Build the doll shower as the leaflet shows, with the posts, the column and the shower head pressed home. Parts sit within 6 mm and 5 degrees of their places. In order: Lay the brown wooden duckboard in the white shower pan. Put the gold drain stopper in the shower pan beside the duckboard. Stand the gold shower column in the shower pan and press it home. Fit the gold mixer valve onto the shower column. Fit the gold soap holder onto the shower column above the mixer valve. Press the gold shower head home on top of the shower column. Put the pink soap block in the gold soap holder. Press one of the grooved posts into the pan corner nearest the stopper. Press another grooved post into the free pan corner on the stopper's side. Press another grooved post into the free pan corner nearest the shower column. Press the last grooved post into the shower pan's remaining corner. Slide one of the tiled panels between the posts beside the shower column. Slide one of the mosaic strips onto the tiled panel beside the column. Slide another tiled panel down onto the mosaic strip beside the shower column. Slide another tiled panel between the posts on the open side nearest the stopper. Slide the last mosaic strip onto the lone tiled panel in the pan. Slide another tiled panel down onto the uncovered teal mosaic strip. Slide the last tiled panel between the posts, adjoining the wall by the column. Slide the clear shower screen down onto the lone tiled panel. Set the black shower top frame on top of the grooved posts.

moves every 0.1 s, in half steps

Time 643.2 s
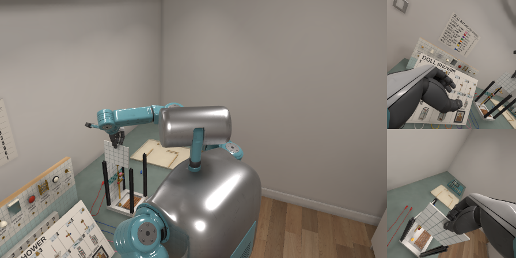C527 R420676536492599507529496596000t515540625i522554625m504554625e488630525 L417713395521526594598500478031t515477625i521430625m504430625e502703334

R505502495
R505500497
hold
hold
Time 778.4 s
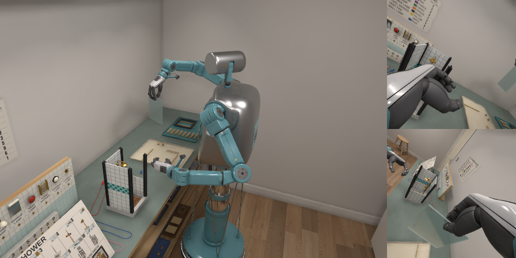C527 R450662660495600495427493432000t516538624i521551626m505553625e520630729 L471713564496526597600500504031t515477625i521430625m504430625e569702529

R496488479
R499494490499498502500
hold
hold
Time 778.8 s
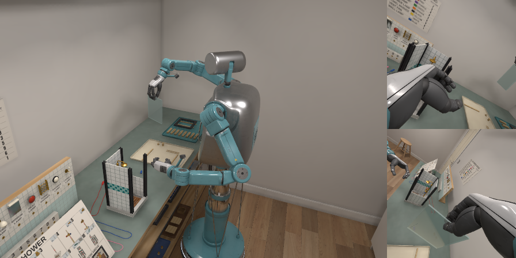C527 R450661657494600494429492430000t516538624i521551626m505553625e518630727 L471713564496526597600500504031t515477625i521430625m504430625e569702529

B500501501
B501505508
B503512522
R499500495501500498500 B504521538
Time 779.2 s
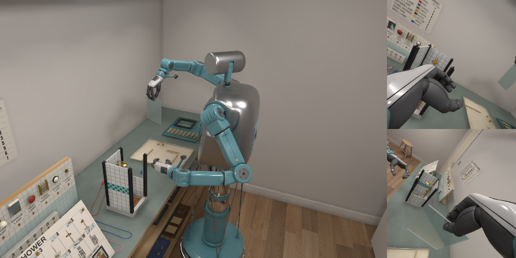C527 R448661652494600494431492428000t516538624i521551626m505553625e514630724 L472712560493526596600500507031t515477625i521430625m504430625e570702527

R497500493 B505528551
Rm500496497 B506534560
B506537566
B506538568
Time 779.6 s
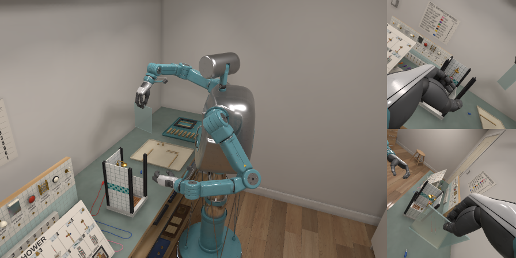C527 R437661622496600494443493418000t516537624i521551626m505552624e488630700 L475713536478526594597500523031t515477625i521430625m504430625e579702517

B506537566
B506533560
B505527551
B504521538
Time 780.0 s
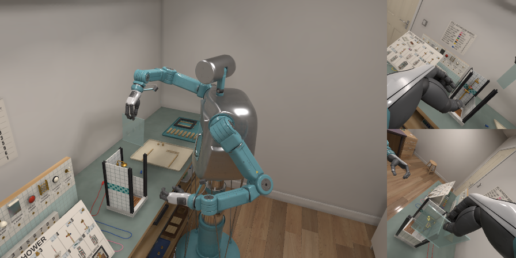C527 R431661579498600493462493408000t516537624i521551626m505552624e467630671 L487713503458526587590500543031t515477625i521430625m504430625e591702509

B502513523
B501504509
hold
hold
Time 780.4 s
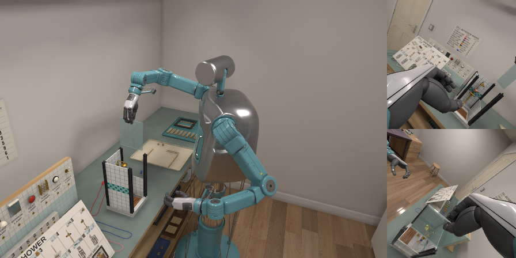C527 R431661571498600493466493406000t516537624i521551626m505552624e463630664 L490713497455526585588500547031t515477625i521430625m504430625e593702507

hold
hold
hold
hold
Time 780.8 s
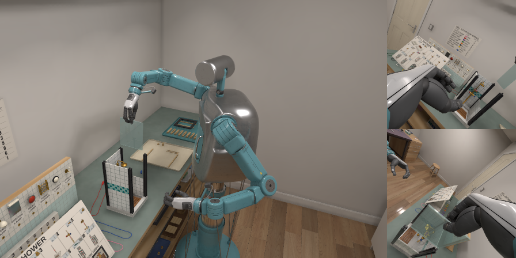C527 R431661572498600493465493406000t516537624i521551626m505552624e463630665 L490713498455526585588500547031t515477625i521430625m504430625e593702507

hold
Rt501510496m500497499 E510500
E535500
E568500
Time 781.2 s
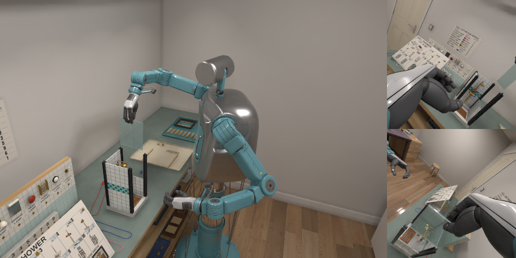C527 R431661572498600493465493406000t516537624i521551626m505552624e463630665 L490713498455526585588500547031t515477625i521430625m504430625e593702507

E597500
E612500
E610500
E591500
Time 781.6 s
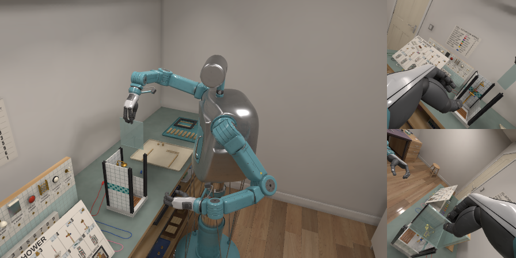C527 R431661572498600493465493406000t516537624i521551626m505552624e463630665 L490713498455526585588500547031t515477625i521430625m504430625e593702507

E558500
hold
hold
hold
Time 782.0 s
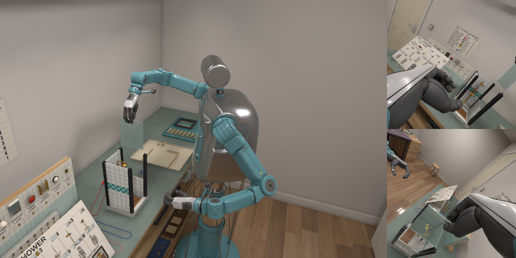C527 R431661572498600493465493406000t516537624i521551626m505552624e463630665 L490713498455526585588500547031t515477625i521430625m504430625e593702507

hold
hold
hold
Re498508498 L497500508t500499500e507506495
L492500517500498500500t500498500i500501500m500501500
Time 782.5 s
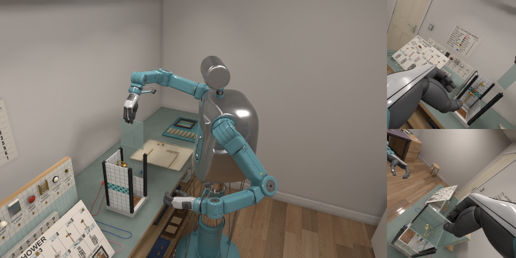C527 R431661572498600493465493406000t516537624i521551626m505552624e463630664 L490713499455526585588500547031t515476625i521430625m504430625e594702507

L485498533t500495499i500502500e508500501
L477496546500496500500t500497500m500502500e508492501
L472498557500496500500t500495499i500502500
L467496565500494500500t500490498i500506499m500504499e502500504
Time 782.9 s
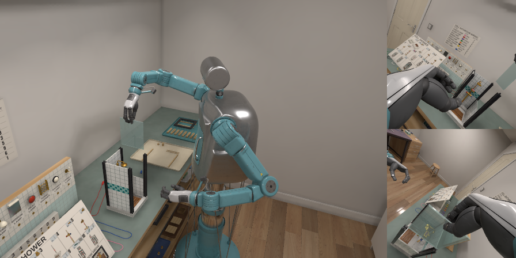C527 R431661572498600493465493406000t516537624i521551626m505552624e463631664 L484712509452526584587500549024t516472624i521433625m504432625e595702507

L465496569500494500500t500499500i500501500m500501500
L467496571500496500500t500493498i500505499m500503499e496506504
L469494571500496500500t500503501i500500501m500501501e489510507
L469494569500494500500t500498500i500502500m500501500e487514511
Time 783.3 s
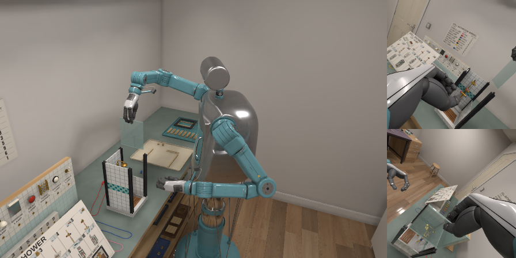C527 R431661572498600493465493406000t516537624i521551626m505552624e463631664 L478711522450526583585500552016t516467623i521436625m504435625e594704509

L467496567500494500500t501488497i500508498m500504499e480522522
L467498569500494500500t500499501i500503500m500504500e474528538
L467498569500494500500t500497499i500503499m500502499e471528549
L467498569t499506502i500497501m500500501e468526555
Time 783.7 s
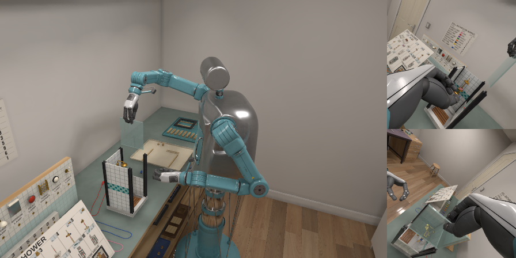C527 R431661572498600493465493406000t516537624i521551626m505552624e463631664 L470711539446525580583499556009t516463623i521440624m504438624e589709516

L465498567498496500500t500502500i500499500e466524559
L465498567498494500500t500493498i500504499m500503499e466520559
L465496567500494500500t500501501i500499501m500501500e466516557
L467494563500496500500t500500501i500502501m500504500e469512547
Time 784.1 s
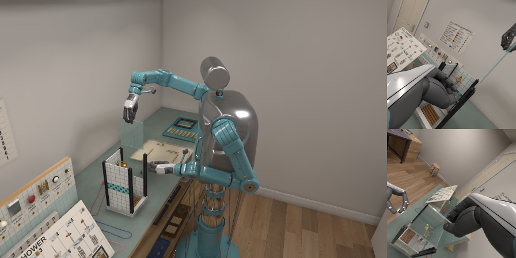C527 R431661572498600493465493406000t516537624i521551626m505552624e463631664 L462710553443525578581500559007t515462623i521441625m504439624e581713529

L480498540t500501500i500499500m500500501e478512502
Lt502484494i499511496m500506498e489510455
Lt500499500i500501500m500501500e491510433
L502500498500500500500t501491497i500507498m500504498e489506431
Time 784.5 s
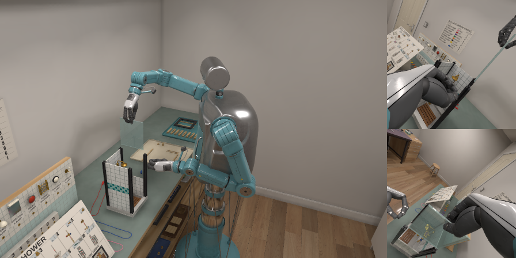C527 R431661572498600493465493406000t516537624i521551626m505552624e463631664 L460710557442526578580500560000t516458622i521444624m504443624e577716523

Lt502485494i500511496m500505498e485504432
Lt500504502i500498501m500499501e481502434
Lt500498499i500502499m500501500e477500433
L495500506t499509503i500496501m500496502e475502453
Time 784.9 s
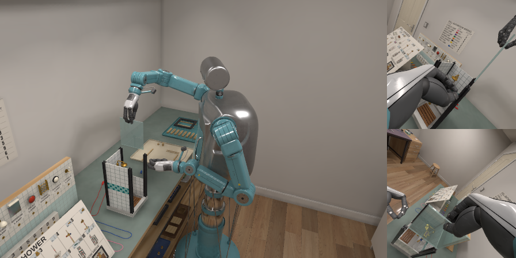C527 R431661572498600493465493406000t516537624i521551626m505552624e463631664 L460710557442526577580500560000t516457622i521445624m504444624e574716509

L487498527500498500500i500499501m500499501e474510499
L484498541500496500500i500496501m500498501e475516532
L486498537t501497500i500502500m500501500
L490498521t501500500i500499500m500499500
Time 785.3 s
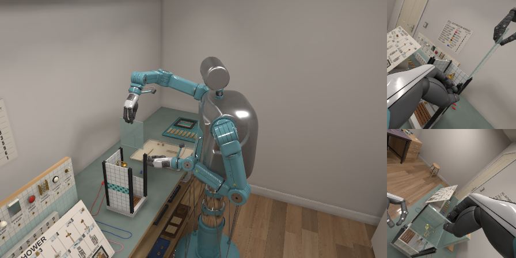C527 R431661572498600493465493406000t516537624i521551626m505552624e463631664 L457709564441526576579500561003t515461624i521443625m504443625e569719512

Lt501494498i500504499m500502499
Lt500502501i500500501m500501501
L500500500
Li500499501m500500501
